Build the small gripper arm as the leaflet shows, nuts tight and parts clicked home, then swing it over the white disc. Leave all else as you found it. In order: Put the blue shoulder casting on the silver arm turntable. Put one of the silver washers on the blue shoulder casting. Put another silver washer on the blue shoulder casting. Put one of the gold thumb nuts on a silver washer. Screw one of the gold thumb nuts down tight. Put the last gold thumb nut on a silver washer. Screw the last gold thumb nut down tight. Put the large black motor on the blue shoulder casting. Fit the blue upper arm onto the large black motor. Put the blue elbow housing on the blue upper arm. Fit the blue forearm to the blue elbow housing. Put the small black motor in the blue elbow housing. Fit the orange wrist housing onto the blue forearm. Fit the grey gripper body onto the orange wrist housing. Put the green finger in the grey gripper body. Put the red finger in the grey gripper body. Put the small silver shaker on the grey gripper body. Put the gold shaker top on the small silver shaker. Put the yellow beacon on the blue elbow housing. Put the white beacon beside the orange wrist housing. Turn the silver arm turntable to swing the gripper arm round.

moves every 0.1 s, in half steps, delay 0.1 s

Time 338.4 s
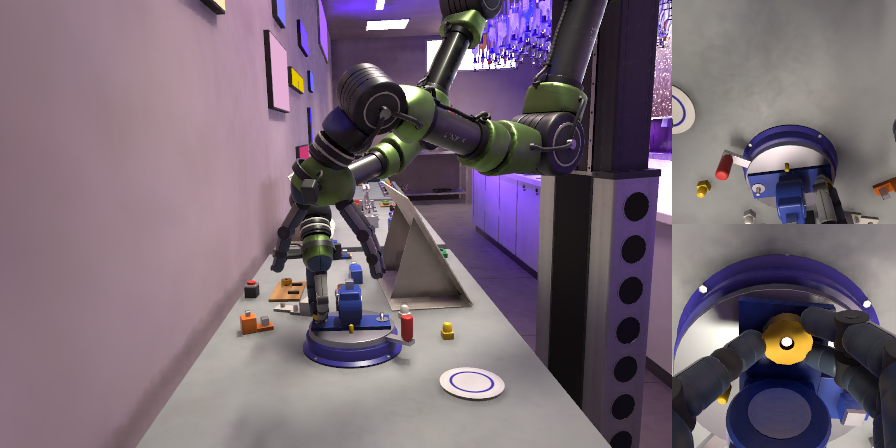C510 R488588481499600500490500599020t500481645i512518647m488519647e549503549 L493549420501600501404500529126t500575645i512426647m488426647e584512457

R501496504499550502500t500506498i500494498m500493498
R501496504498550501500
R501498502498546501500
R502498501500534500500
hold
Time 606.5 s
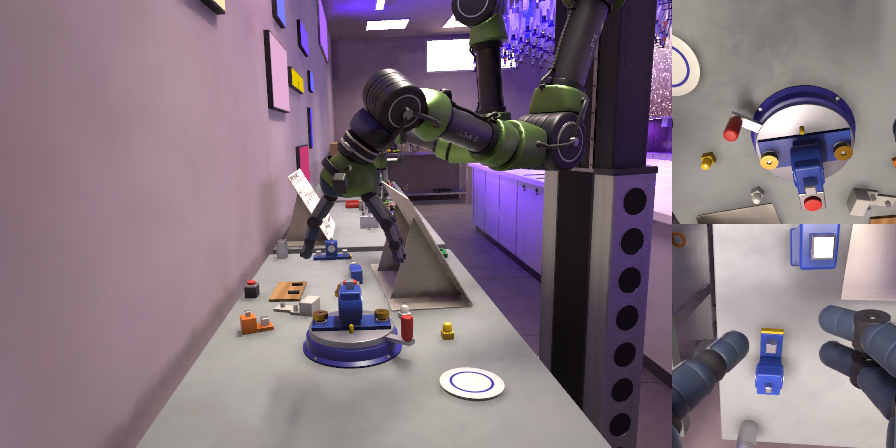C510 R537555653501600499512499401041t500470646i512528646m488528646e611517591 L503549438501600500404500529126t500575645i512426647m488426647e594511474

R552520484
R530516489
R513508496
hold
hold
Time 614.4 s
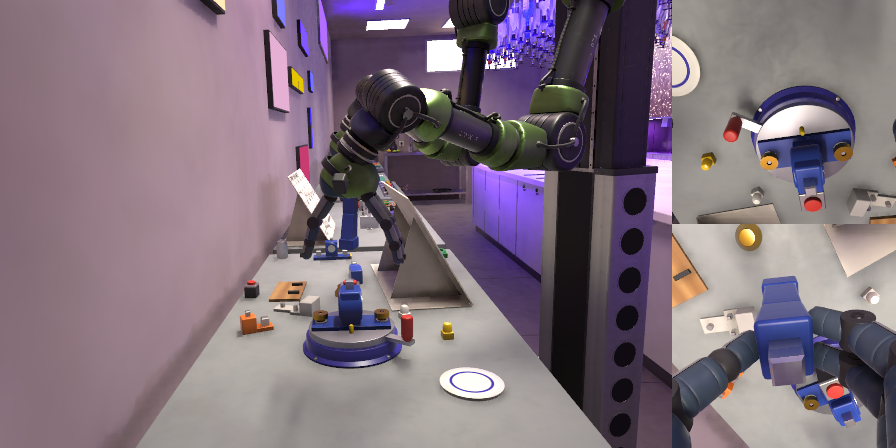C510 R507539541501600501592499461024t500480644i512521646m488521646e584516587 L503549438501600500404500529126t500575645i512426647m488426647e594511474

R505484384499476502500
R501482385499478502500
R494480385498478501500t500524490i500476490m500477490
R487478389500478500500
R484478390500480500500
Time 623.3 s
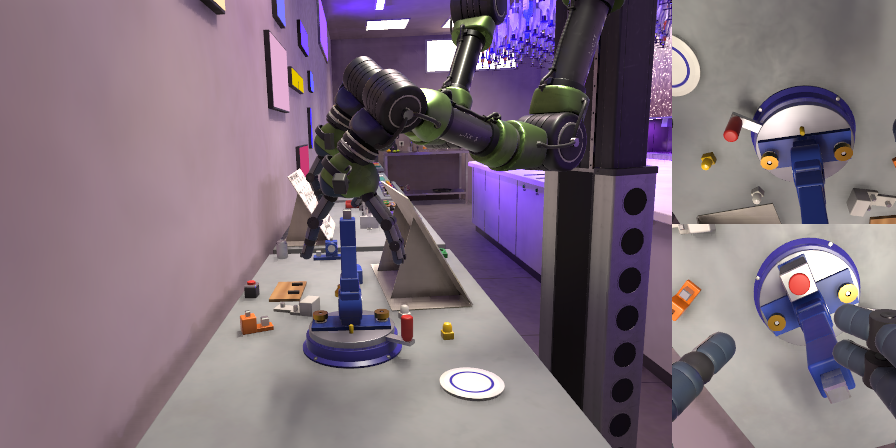C510 R498538502502600501590499456058t500462645i512537647m488537647e566503559 L503549438501600501404500529126t500575645i512426647m488426647e594511474

R468548566502550499500
R468546566502550499500
R470548566502550499500
R468548566502550499500
R468548566500550500500
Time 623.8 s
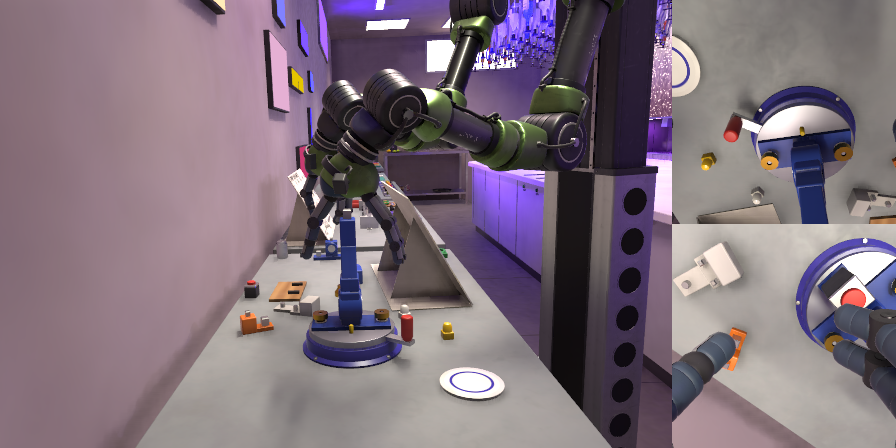C510 R492547513503600502571499430058t500462645i512537647m488537647e564503562 L503549438501600501404500529126t500575645i512426647m488426647e594511474

R465548565500550500500
R463548563500550500500
R463548563500550500500
R463546565500550500500
R466546569500550500500
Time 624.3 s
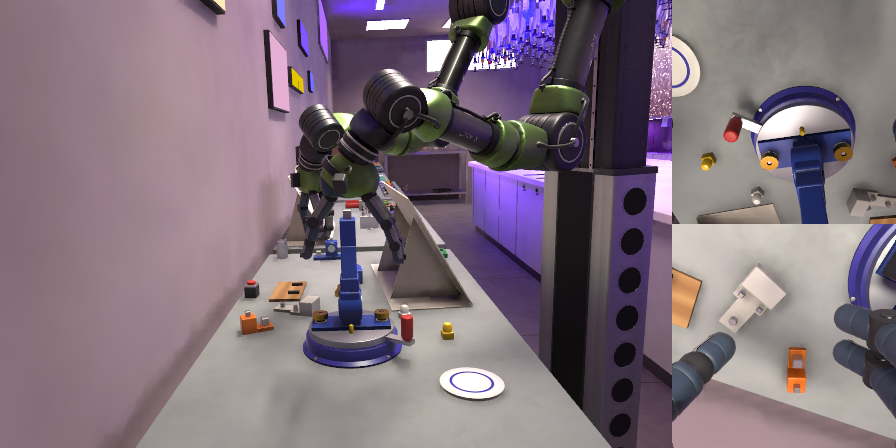C510 R485557526504600500542498409058t500462645i512537647m488537647e558502565 L503549438501600501404500529126t500575645i512426647m488426647e594511474

R469546570500550500500
R471546571500550500500
R473546571499550502500
R475544570499550502500
R477544570498550501500
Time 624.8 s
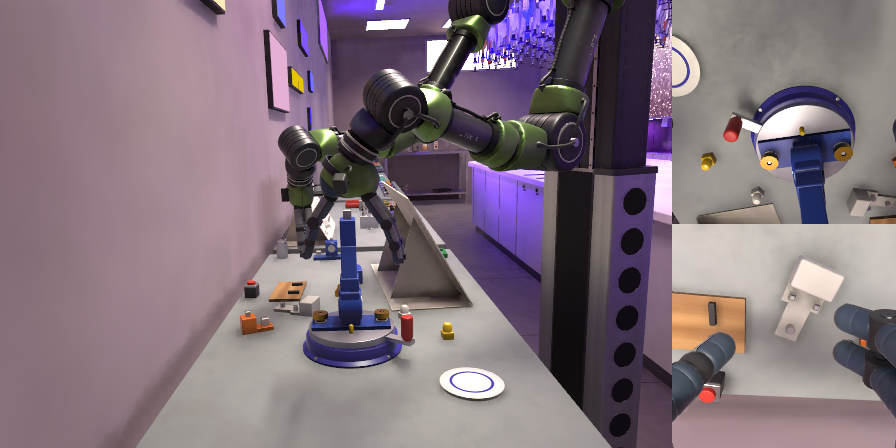C510 R478567540504600498508498400058t500462645i512537647m488537647e551500569 L503549438501600501404500529126t500575645i512426647m488426647e594511474

R480542571498550501500
R480542571500550500500
R484538572500550500500
R484534572498550501500
R488530571498550501500
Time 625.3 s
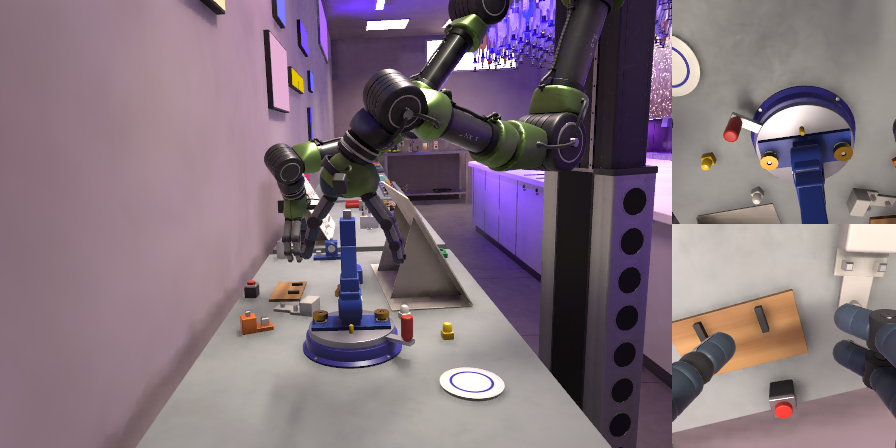C510 R473576554503600497472497404058t500462645i512537647m488537647e544497573 L503549438501600501404500529126t500575645i512426647m488426647e594511474

R490528572498550501500
R494524569500550500500
R493522567500550500500
R496520564500550500500
R496516562501550502500
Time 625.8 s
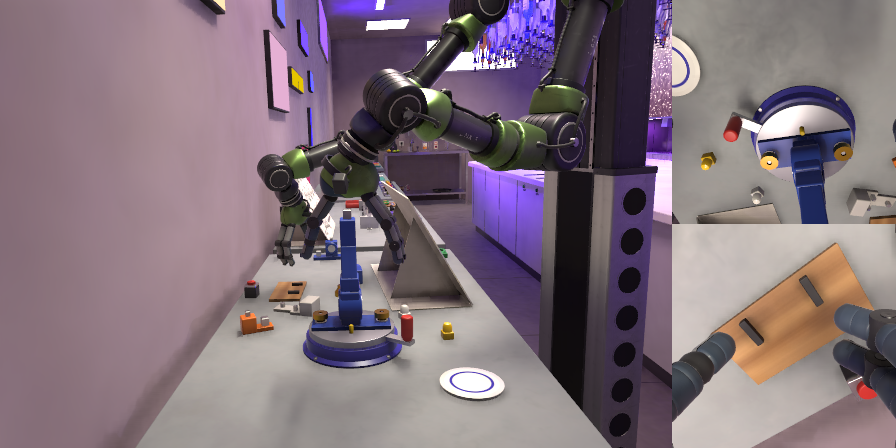C510 R471583569501600495437497422058t500462645i512537647m488537647e536492580 L503549438501600501404500529126t500575645i512426647m488426647e594512474

R500516563501550502500
R501514565500550500500
R503514566500550500500
R503510566500550500500
R504510563500550500500
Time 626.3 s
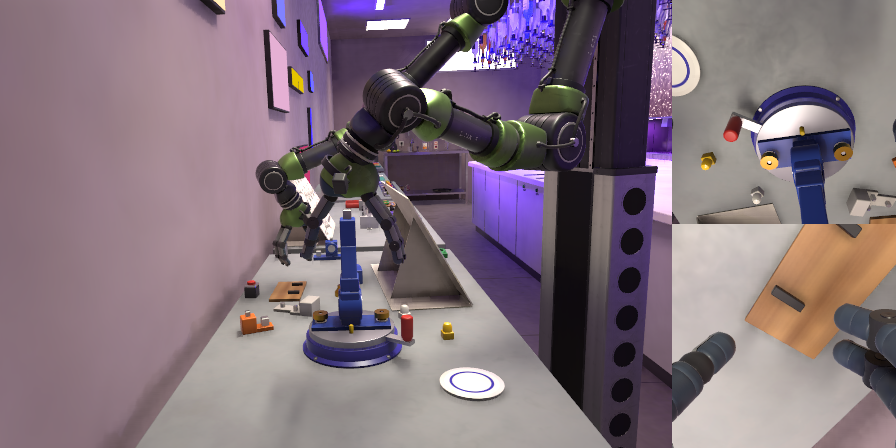C510 R470586580499600495416496446058t500462645i512537647m488537647e532490586 L503549438501600501404500529126t500575645i512426647m488426647e594512474

R504506561500550500500
R503506560500550500500
R505506559500550500500
R507504558502550499500
R510502560502550499500
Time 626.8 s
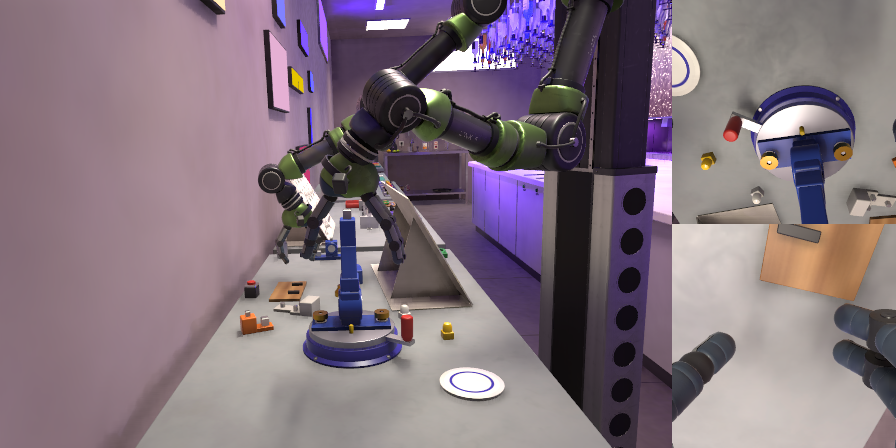C510 R470589594497600497402497482058t500462645i512537647m488537647e528486596 L503549438501600501404500529126t500575645i512426647m488426647e594512474

R510500560502550499500
R512500561502550499500
R512498561500550500500
R510498562499550498500
R510496560499550498500
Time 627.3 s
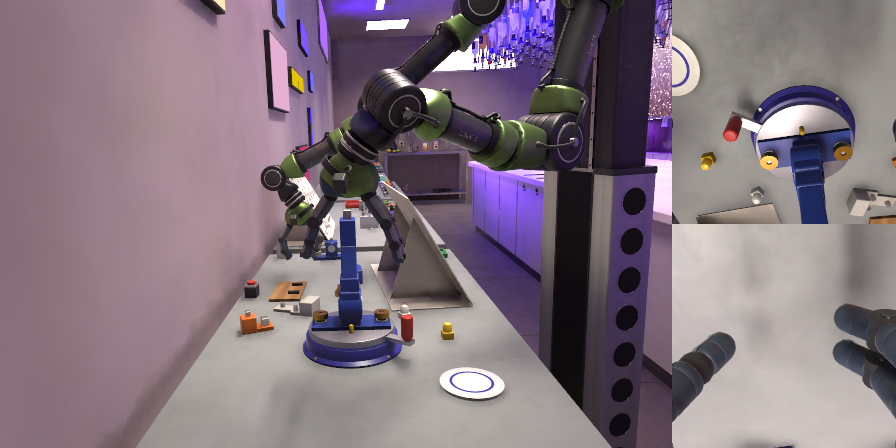C510 R471589605497600498401497515058t500462645i512537647m488537647e529487602 L503549438501600500404500529126t500575645i512426647m488426647e594512474

R512494559501550498500
R515494558501550498500
R518494559501550498500
R516494560502550499500
R517496562502550499500
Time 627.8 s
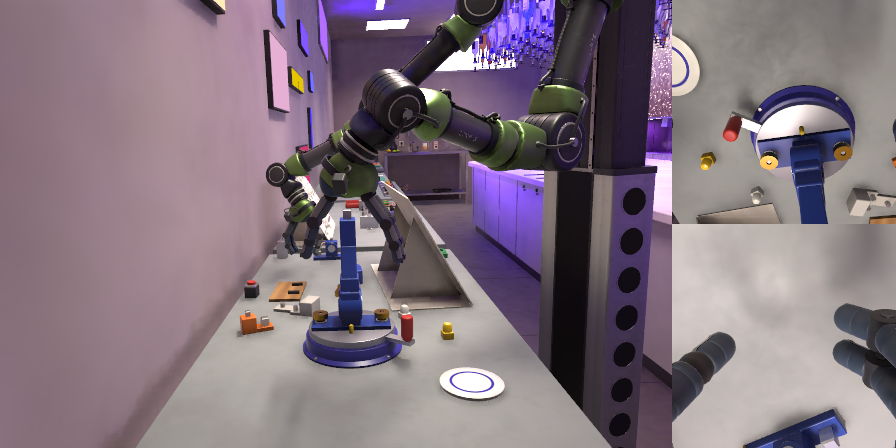C510 R473589617499600500413499548058t500462645i512537647m488537647e531489611 L503549438501600500404500529126t500575645i512426647m488426647e594511474

R515492562500550500500
R516492560499548498500
R513492542499534498500
R509494522
hold
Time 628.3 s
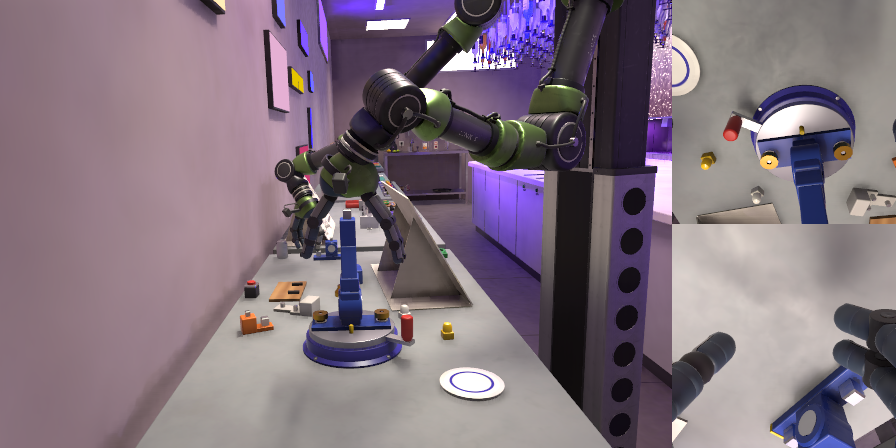C510 R475588629500600500432500574058t500462645i512537647m488537647e536492619 L503549438501600500404500529126t500575645i512426647m488426647e594511474

hold
hold
hold
hold
R506498498
R505496496
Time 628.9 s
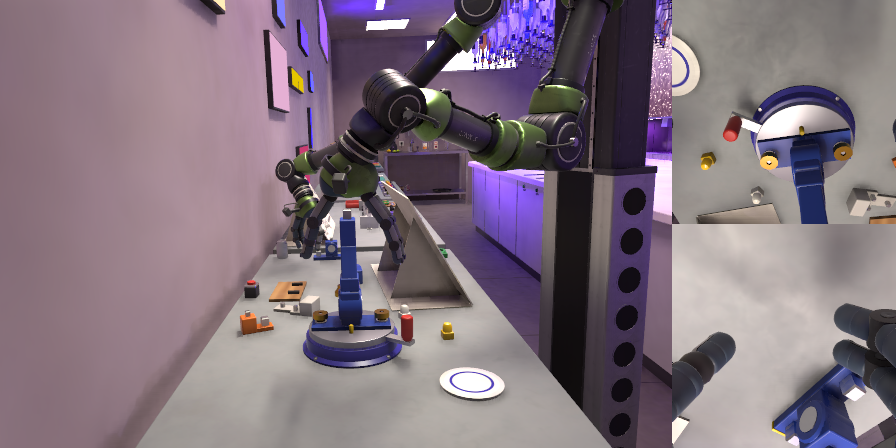C510 R475588629500600501433500574058t500462645i512537647m488537647e536492619 L503549438501600500404500529126t500575645i512426647m488426647e594511474

hold
hold
hold
hold
R507494508500510500500
R512490519500518500500
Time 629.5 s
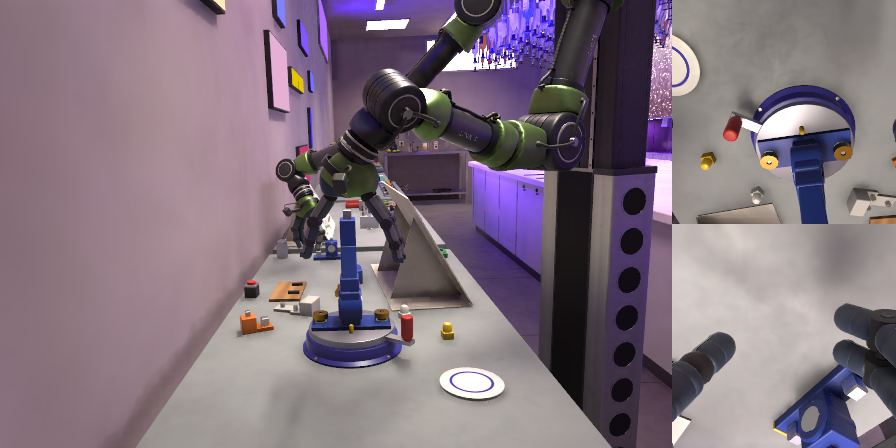C510 R475588629500600501433500574058t500462645i512537647m488537647e537493618 L503549438501600500404500529126t500575645i512426647m488426647e594511474

R519484534500530500500
R522482544500538500500
R526482551500542500500
R526482553500544500500
R531478555498544501500
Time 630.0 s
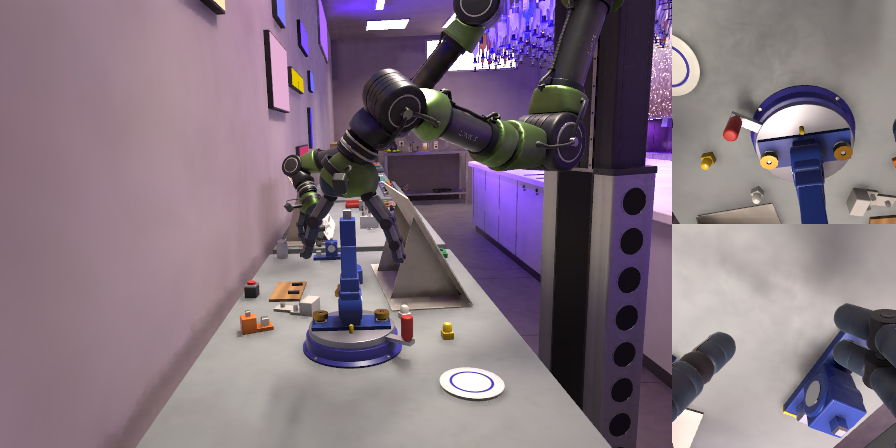C510 R479585637500600501452500587058t500462645i512537647m488537647e545499622 L503549438501600500404500529126t500575645i512426647m488426647e594511474

R534474557499544502500
R540470557499544502500
R545470553501544502500
R548474548501542502500
R546480542501540502500
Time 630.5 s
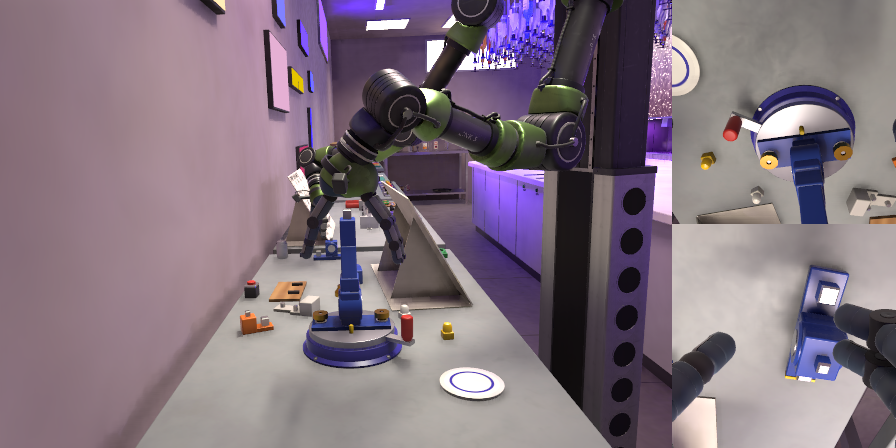C510 R486580648499600500481500598058t500462645i512537647m488537647e557505624 L503549438501600500404500529126t500575645i512426647m488426647e594511474

R538496535499534502500
R526510525500526500500
R517514516500516500500
hold
hold
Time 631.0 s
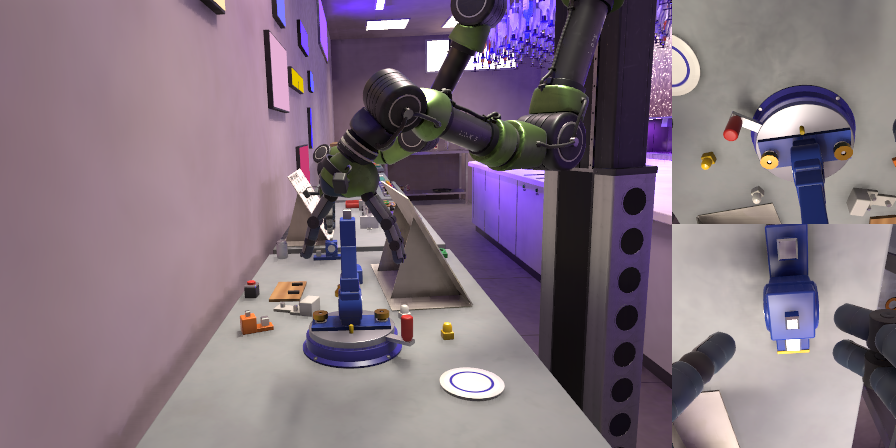C510 R492580654498600500501500600058t500462645i512537647m488537647e562507624 L503549438501600500404500529126t500575645i512426647m488426647e594511474

R502500499
hold
hold
R502506501
R504514501
R503524503
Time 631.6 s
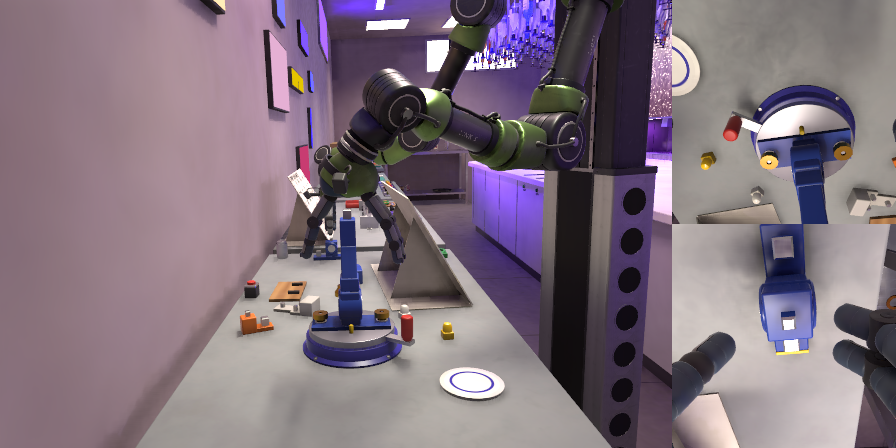C510 R492581655498600500502500600058t500462645i512537647m488537647e562507624 L503549438501600500404500529126t500575645i512426647m488426647e594511474

R503530503
R503536503
R502540501500502500500
R504538501
R504534501
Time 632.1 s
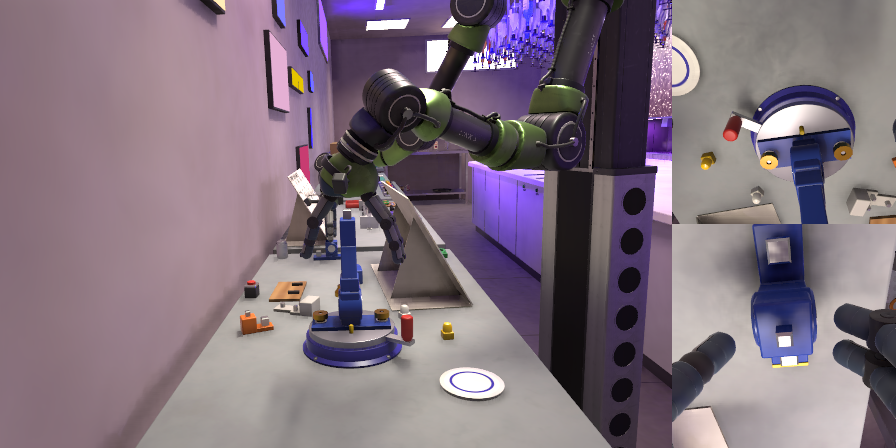C510 R492587655499600500502500600058t500462645i512537647m488537647e560506626 L503549438501600500404500529126t500575645i512426647m488426647e594511474

R504528501
R504522499
hold
hold
R502500499
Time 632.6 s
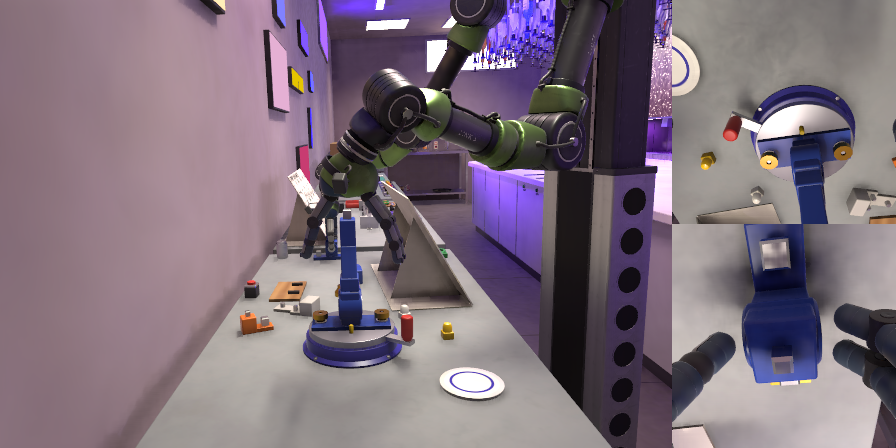C510 R493593655499600500503500600058t500462645i512537647m488537647e558505627 L503549438501600500404500529126t500575645i512426647m488426647e594511474

hold
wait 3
R500498500t500504500i500496500m500496500
R498498501t500505500i500495500m500495500
Rt500505500i500495500m500495500
Rt500505500i500495500m500495500
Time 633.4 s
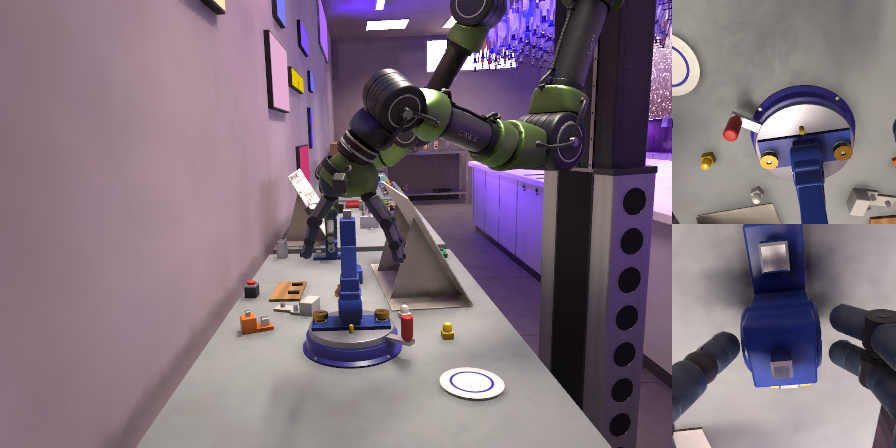C510 R492594656499600500503500600050t500466645i512533647m488533647e558504628 L503549438501600500404500529126t500575645i512426647m488426647e594511474

Rt500505500i500495500m500495500
Rt500505500i500495500m500495500
Rt500505500i500495500m500495500
Rt500499500i500495500m500495500
Rt500504499i500496499m500496499
Rt500516495i500488497m500489497
Rt500527490i500482494m500482494
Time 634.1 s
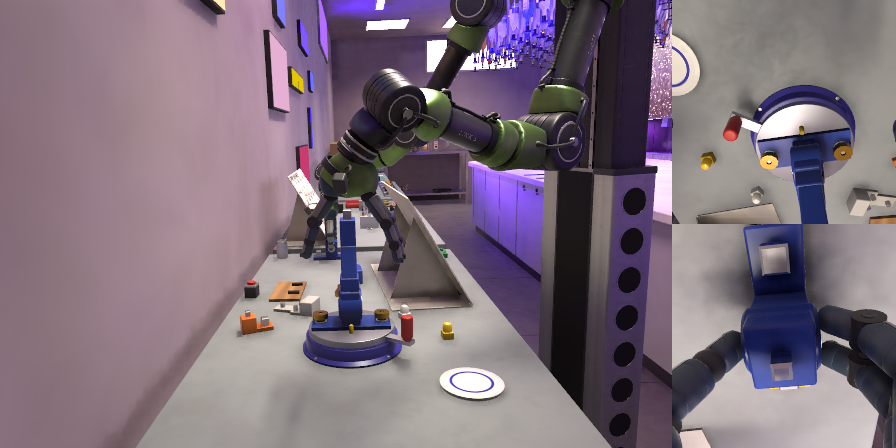C510 R492594656499600500503500600040t500470646i512527647m488527647e558504628 L503549438501600500404500529126t500575645i512426647m488426647e594511474

R502496499t500529488i500479493m500479493
R502484499500498500500i500478492m500478492
R499460498i500477492
R492446494501488502500m500477492
R481448487503476503500
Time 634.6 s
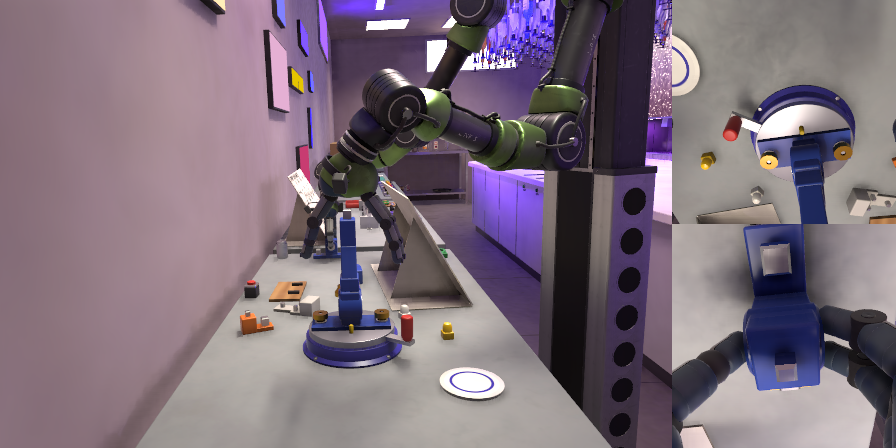C510 R492590656499600500502500600036t500474644i512526647m488526646e559505627 L503549438501600500404500529126t500575645i512426647m488426647e594511474

R473464481503462503500
R466482477503456503500
R463496474504452505500
R462504470504452505500
R466506464504450505500
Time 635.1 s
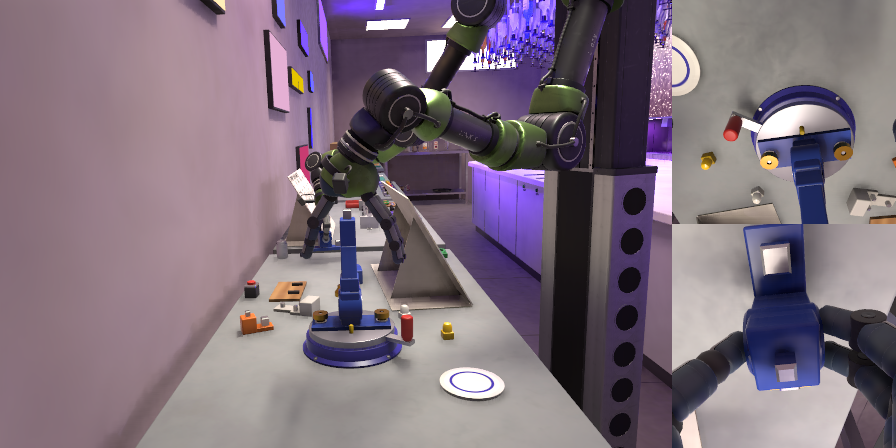C510 R485586652495600501475498597036t500474644i512526647m488526646e552502626 L503549438501600500404500529126t500575645i512426647m488426647e594511474

R469502461504450505500
R473500460504450505500
R473496458502452508500
R473496458502452508500
R475496458502452508500
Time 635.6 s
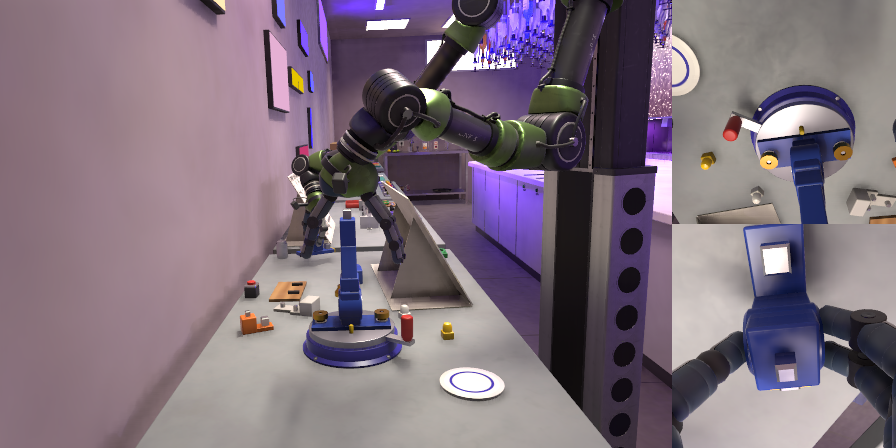C510 R478587644491600501443494582036t500474644i512526647m488526646e546498623 L503549438501600500404500529126t500575645i512426647m488426647e594511474

R478498454502450506500
R480498454504452505500
R480496454504452507500
R482494453502452508500
R484494453502450508500
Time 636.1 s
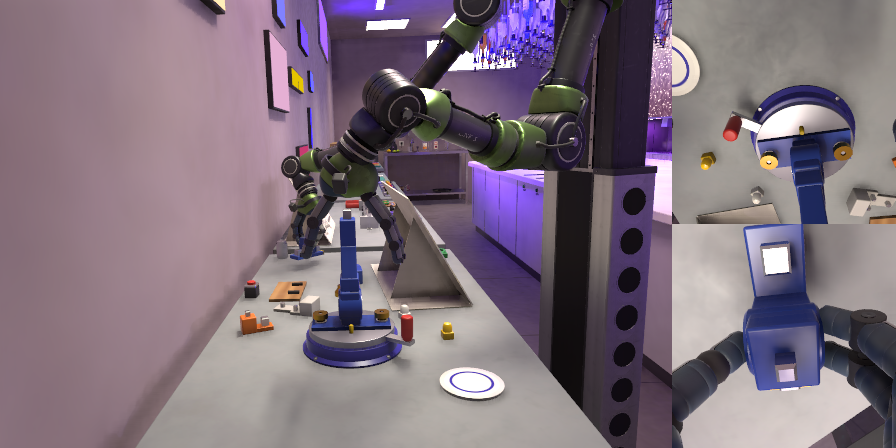C510 R473587635486599500419489558036t500474644i512526647m488526646e542497618 L503549438501600500404500529126t500575645i512426647m488426647e594511474

R485492450502450506500
R486494448504452505500
R486494448504452505500
R488494445504452505500
R488492445502450508500
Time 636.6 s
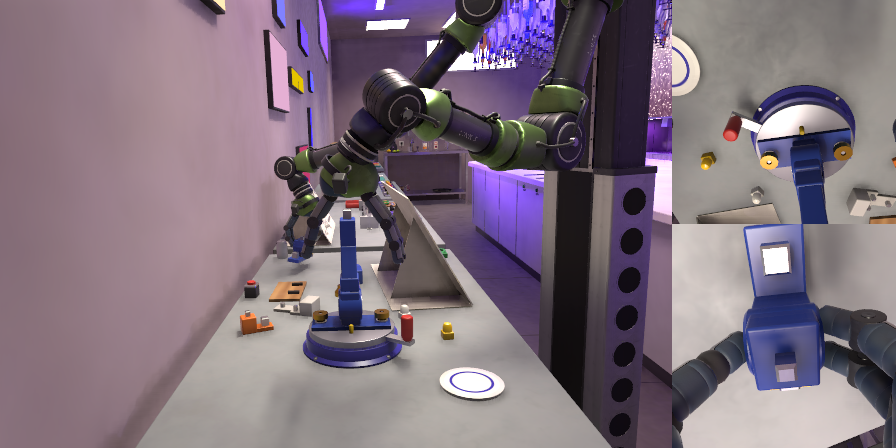C510 R469586626483598496406485529036t500474644i512526647m488526646e541497613 L503549438501600500404500529126t500575645i512426647m488426647e594511474

R491490444502450506500
R493488443502452506500
R495486443504452505500
R495486443504452505500
R495486443504450505500
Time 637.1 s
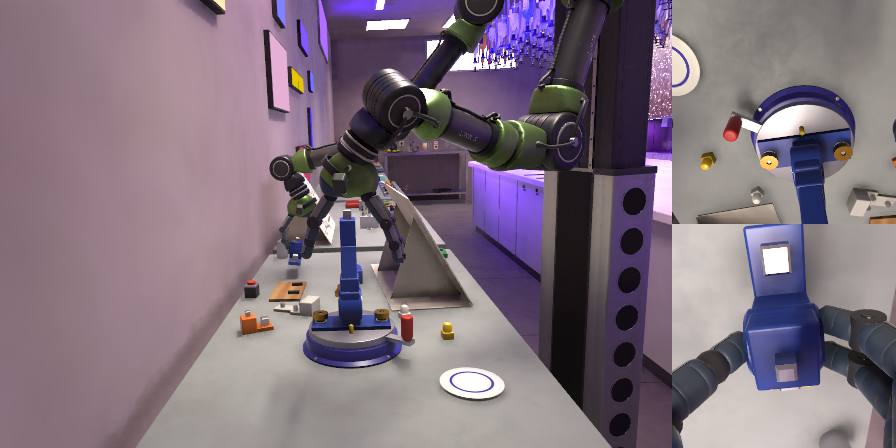C510 R467584613481598491402480491036t500474644i512526647m488526646e542500605 L503549438501600500404500529126t500575645i512426647m488426647e594511474

R497484442504450505500t500526491
R500484444504452505500
R502482443504452505500
R504480443504452505500
R508478443506450505500
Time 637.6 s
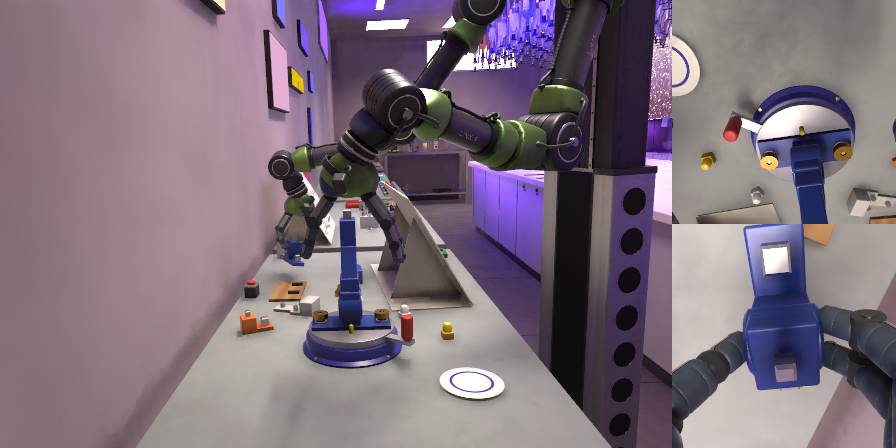C510 R466581601482597487412478458036t500473644i512526647m488526646e546502599 L503549438501600500404500529126t500575645i512426647m488426647e594511474

R510476443506452505500
R509474441506452505500
R511474440506452505500
R511472440506450505500
R514470442506450505500
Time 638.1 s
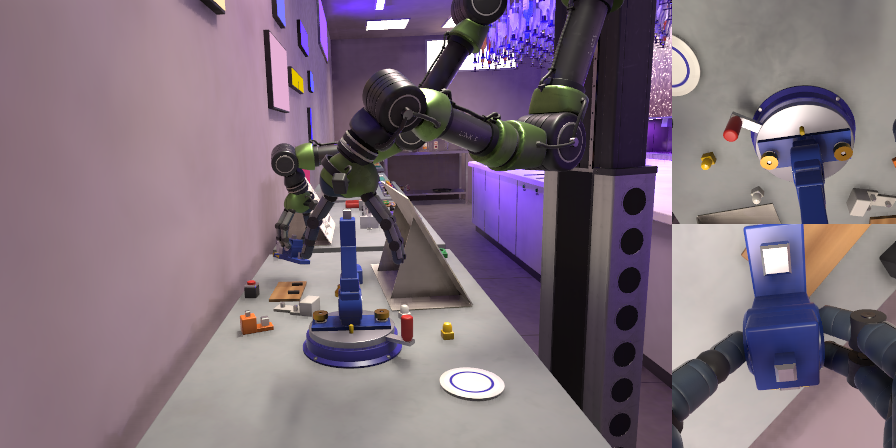C510 R467577589484597485432478430036t500474644i512526647m488526646e551505593 L503549438501600500404500529126t500575645i512426647m488426647e594511474

R516468441507452502500
R519466440507452502500
R523466439507452502500
R526464440507452504500
R526460440506452505500
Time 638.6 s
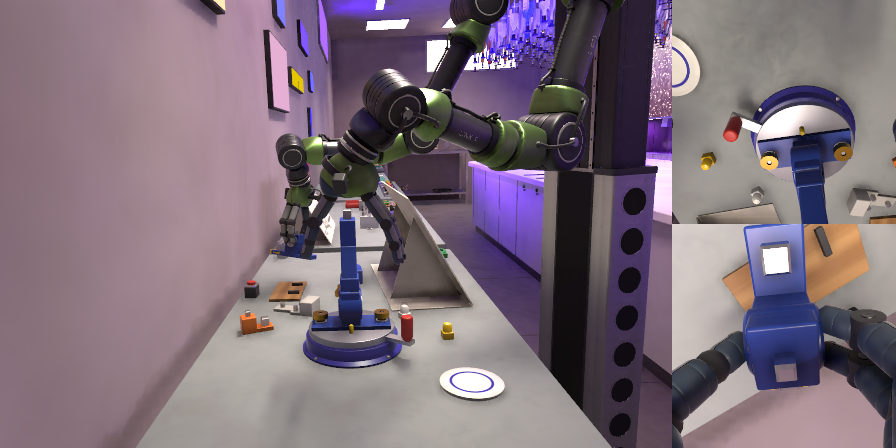C510 R470571578487598484458480411036t500474644i512526647m488526646e555507590 L503549438501600500404500529126t500575645i512426647m488426647e594511474

R528460439507450504500
R530458439507450502500
R532458438507452502500
R532454438507452502500
R532452438507452502500
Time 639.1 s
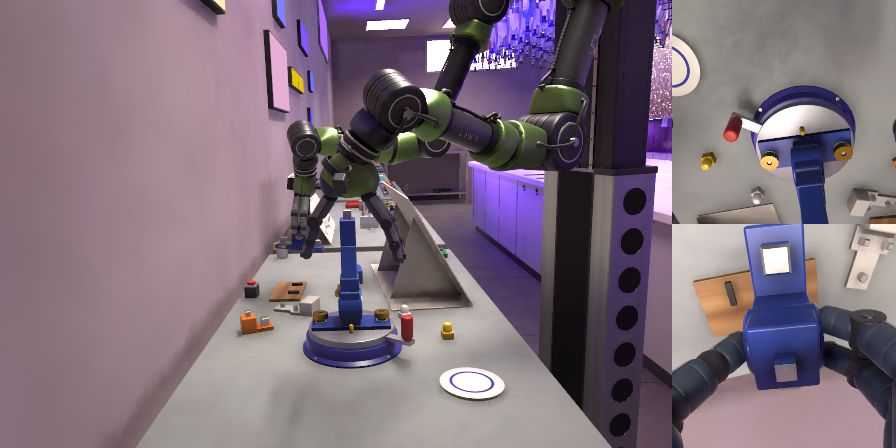C510 R476562564490598486495485401036t500474644i512526647m488526646e563510585 L503549438501600501404500529126t500575645i512426647m488426647e594511474

R532452440507452502500
R535450442507452502500
R537444441507452502500
R537442441509450502500
R538444440509450502500
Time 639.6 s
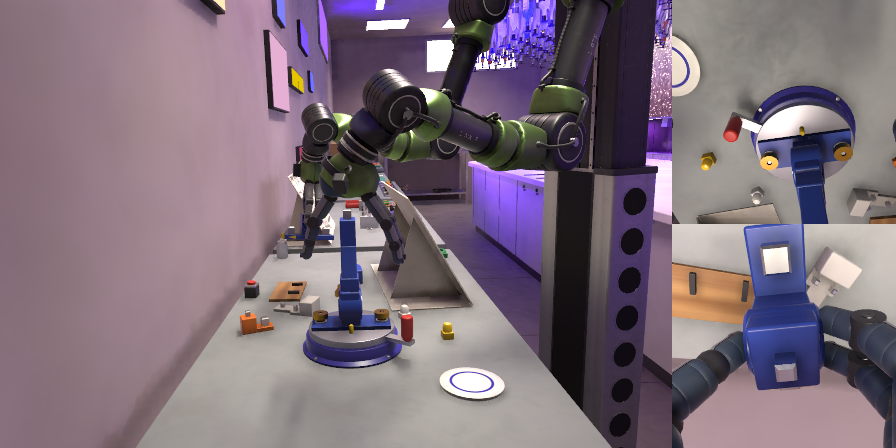C510 R483552551493599488529491405036t500474644i512526647m488526646e568511582 L503549438501600501404500529126t500575645i512426647m488426647e594511474

R539448442509450502500
R541448442507452502500
R538448440506452500500
R538448440506452500500
R536450439506452500500
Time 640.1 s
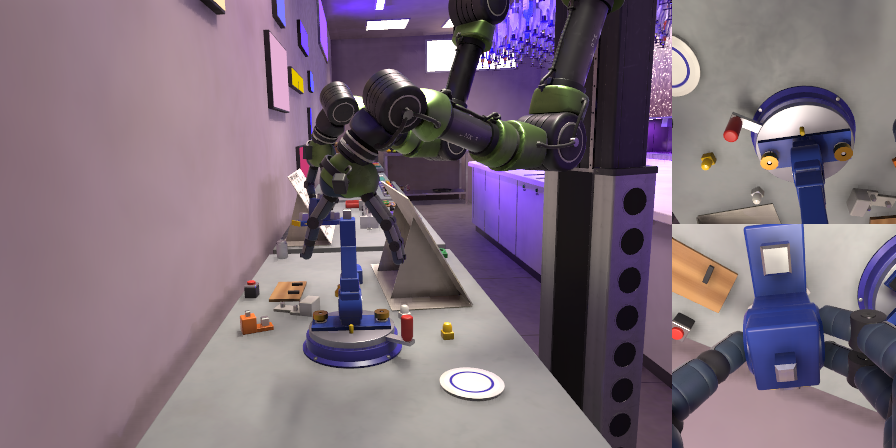C510 R490542540496600492557496418036t500474644i512526647m488526646e570512579 L503549438501600501404500529126t500575645i512426647m488426647e594511474

R538452438506452500500
R532462448506460500500
R522476468504474499500
hold
hold
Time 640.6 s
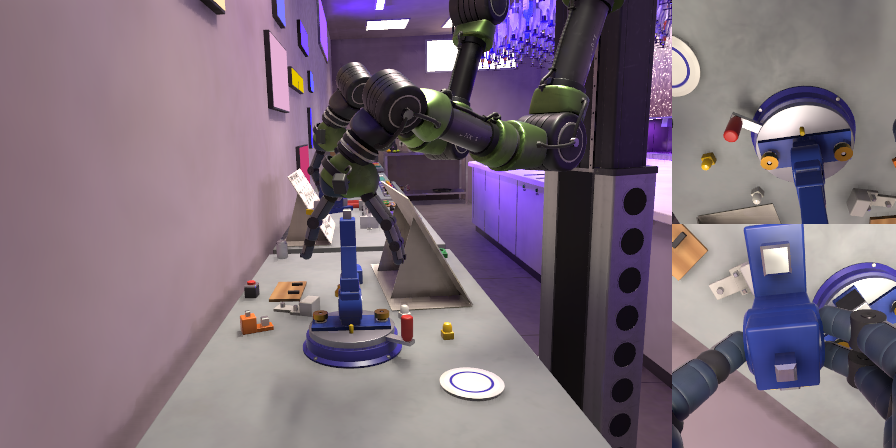C510 R496534528498600496580499440036t500474644i512526647m488526646e571511575 L503549438501600501404500529126t500575645i512426647m488426647e594511474

hold
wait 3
R501498504
hold
hold
R504488493500492500500
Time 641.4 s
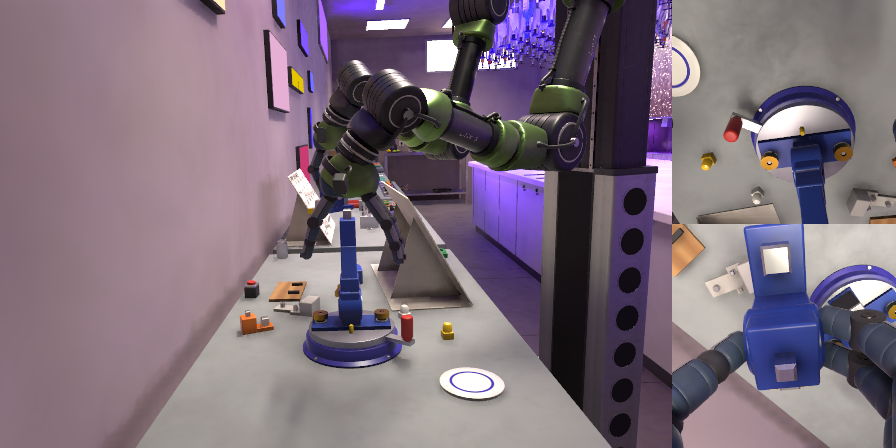C510 R496534528498600496580499440036t500474644i512526647m488526646e571511575 L503549438501600501404500529126t500575645i512426647m488426647e594511474

R508476477502482499500
R514464458502470501500
R522458447504462501500
R529454437506458498500
R531452428506456498500
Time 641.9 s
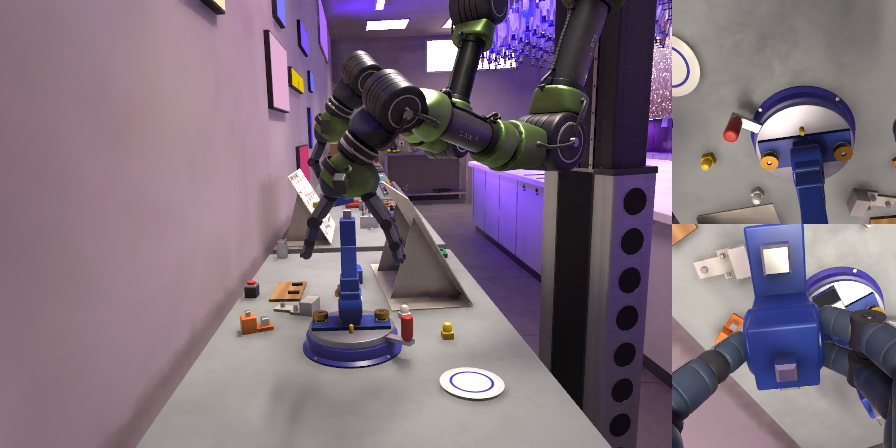C510 R498528521499600498589500455036t500474644i512526647m488526646e571510572 L503549438501600501404500529126t500575645i512426647m488426647e594511474

R529454422504456499500
R525460417504458499500
R520470408502464499500
R515478397502468499500
R509490397500476500500
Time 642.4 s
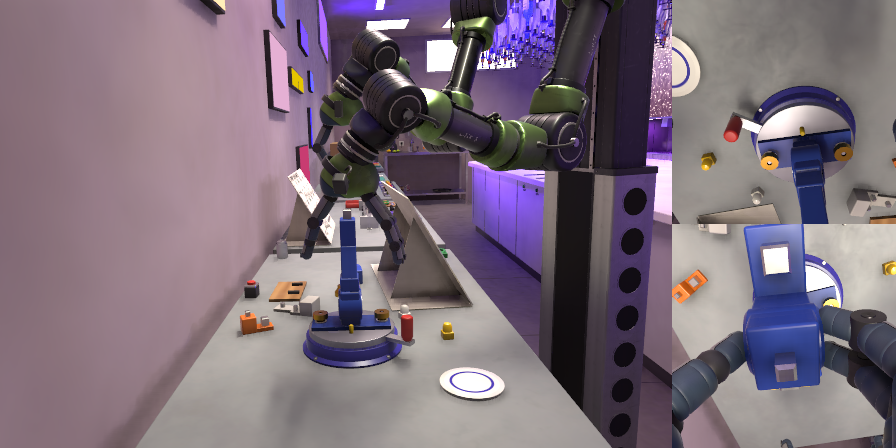C510 R503520502500600501599500484036t500474644i512526647m488526646e568504560 L503549438501600501404500529126t500575645i512426647m488426647e594511474

R504496403500480500500
R504502417498486501500
R503502434498490501500i500476491m500476491
R504502459498494501500
hold
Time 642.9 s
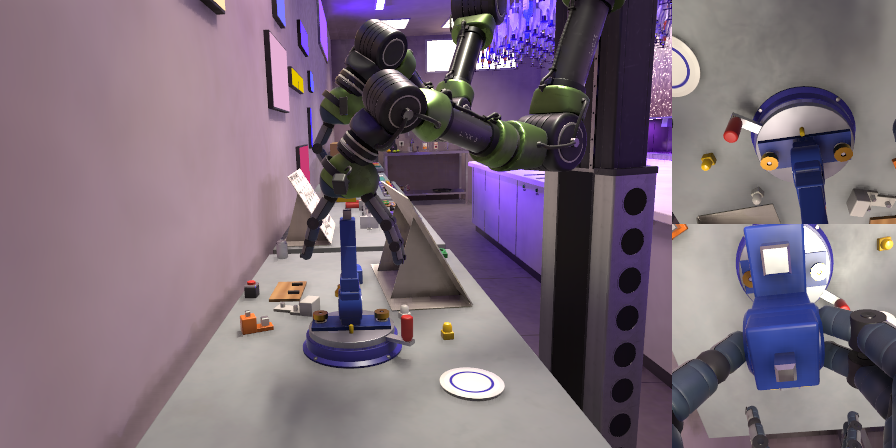C510 R504521485500600502600500495036t500473644i512526646m488526646e566498551 L503549438501600501404500529126t500575645i512426647m488426647e594511474

R503498497
hold
hold
hold
R501500502
R501504502
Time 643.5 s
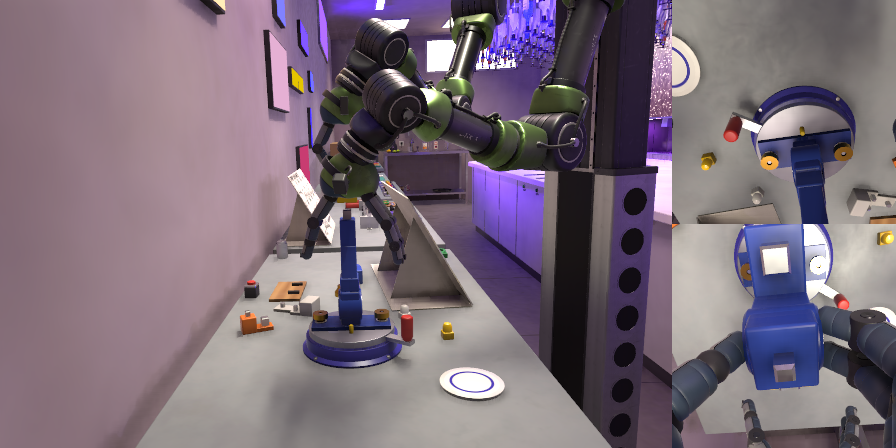C510 R504521484500600501600500495036t500473645i512526646m488526646e566498550 L503549438501600501404500529126t500575645i512426647m488426647e594511474

R499508502
R497512505499500498500
R497512505501500498500
R497514503
R497512503
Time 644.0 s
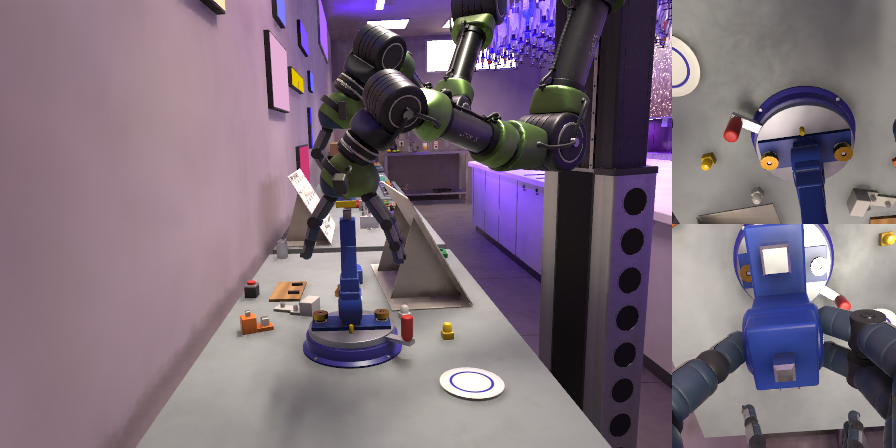C510 R503523484501600502600499495036t500473645i512526646m488526646e566498550 L503549438501600501404500529126t500575645i512426647m488426647e594511474

R499514502
R501512502
R501512502
R501510502
R501508504
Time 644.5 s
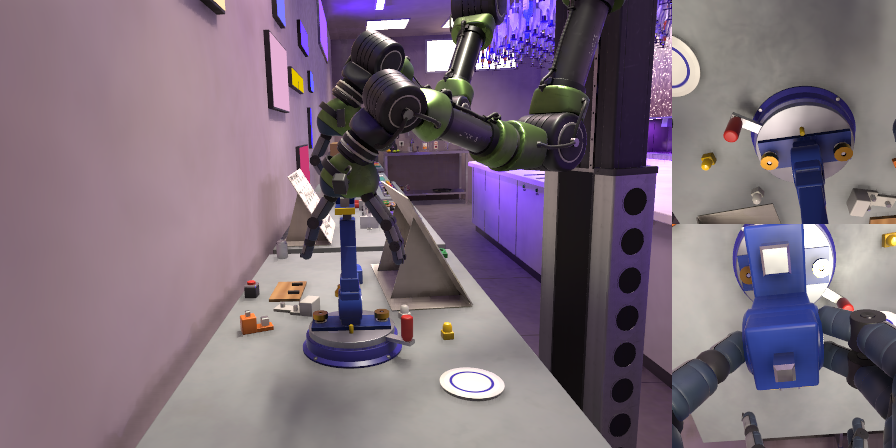C510 R502526484501600502600499495036t500473645i512526646m488526646e566498551 L503549438501600501404500529126t500575645i512426647m488426647e594511474

R501508504
R501512504
R501514504
R501498502500500500500
hold
hold
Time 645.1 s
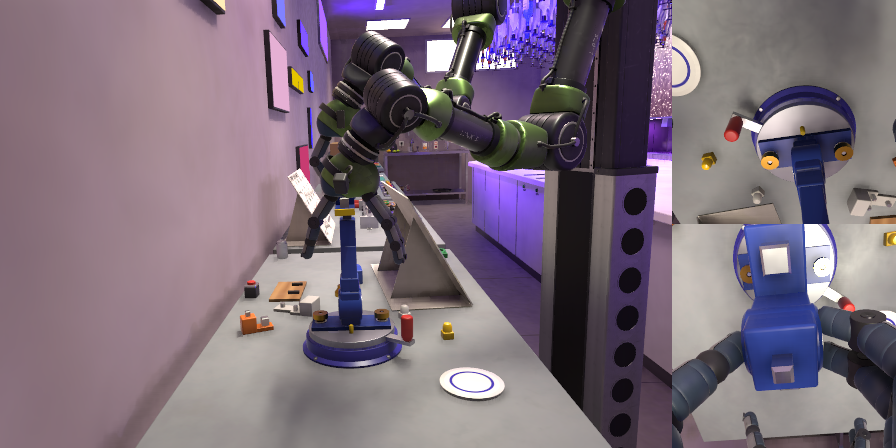C510 R502526483501600502600499495036t500473645i512525646m488525646e565498551 L503549438501600501404500529126t500575645i512426647m488426647e594511474

hold
hold
hold
R506498507
R506498507
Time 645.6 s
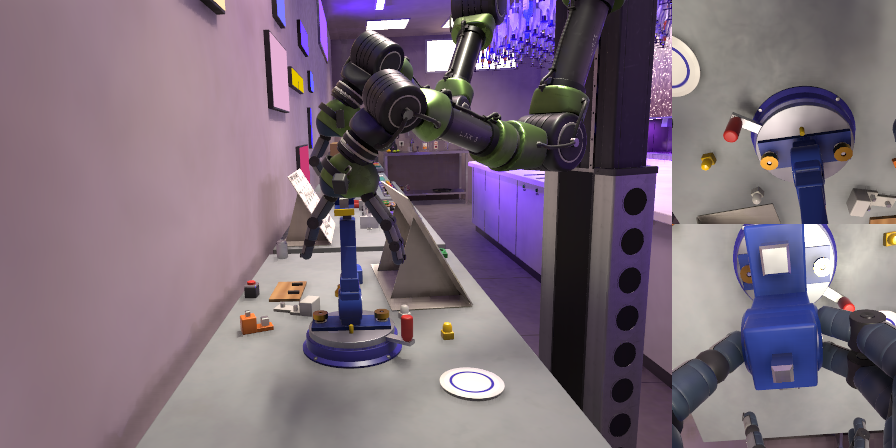C510 R502526483501600502600499495036t500473645i512525646m488525646e566498551 L503549438501600501404500529126t500575645i512426647m488426647e594511474

R509498508500498500500
R509498508
hold
hold
hold
